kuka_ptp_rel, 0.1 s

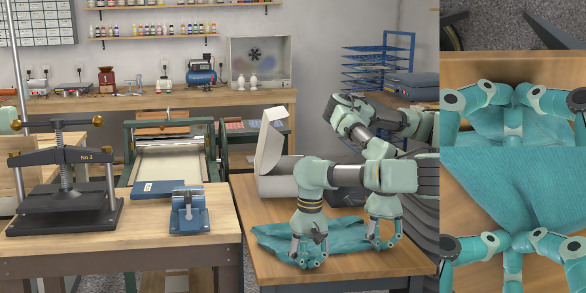R joints 106 -7 -103 102 -104 85 49, 361 129 10, 3 3 -100, -85 -53 -4, 0, tips 0 -10 142, 6 4 141, -6 3 140. L joints 104 31 -111 82 -104 91 51, 576 196 10, 2 -2 -100, 87 50 1, 2, tips 0 11 142, 7 -4 141, -7 -4 141. Torso joints 261. Base. Camera 849 1256 622, -6 -96 -27, -100 7 -3

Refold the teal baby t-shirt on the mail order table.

R: PTP_REL {A1 -0.07, A2 0.04, A3 -0.06, A4 0.02, A5 -0.04, A6 -0.05, A7 0.00}
R: GRIP(6.8)
R: SET_thumb({thumb_x 0.0, thumb_y 1.3, thumb_z -0.4})
L: PTP_REL {A1 -0.10, A2 -0.12, A3 0.02, A4 -0.09, A5 -0.01, A6 -0.05, A7 0.07}
L: GRIP(5.3)
L: SET_index({index_x -1.0, index_y 0.7, index_z -1.0})
L: SET_middle({middle_x 1.5, middle_y 1.1, middle_z 0.3})
